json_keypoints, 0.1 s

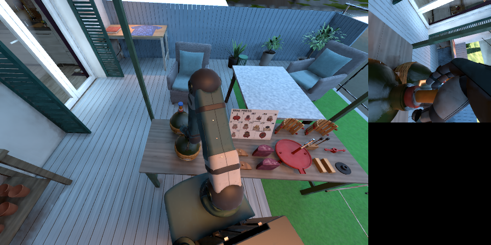R 506 -30 1025, 30 -41 -86, 87 48 7, 57, tips 15 11 124, 21 82 125, 4 83 125. Base. Head -17 52. Camera 12 151 1804, 59 -18 -78, -29 -96 0
{"arm": {"points": [470.6, 18.8, 1128.3, 472.7, -48.4, 1021.8, 539.6, -11.3, 1027.3], "thumb": [15.2, 11.1, 124.2], "index": [21.3, 82.5, 125.0], "middle": [4.0, 83.2, 125.4]}, "base": [0.0, 0.0, 0.000], "head": [-0.299, 0.902]}

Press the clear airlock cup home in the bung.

{"arm": {"points": [469.7, 19.3, 1125.3, 471.6, -48.0, 1018.8, 538.7, -11.0, 1024.3], "thumb": [15.3, 10.8, 124.2], "index": [21.4, 82.1, 125.0], "middle": [4.0, 83.9, 124.7]}, "head": [-0.298, 0.901]}
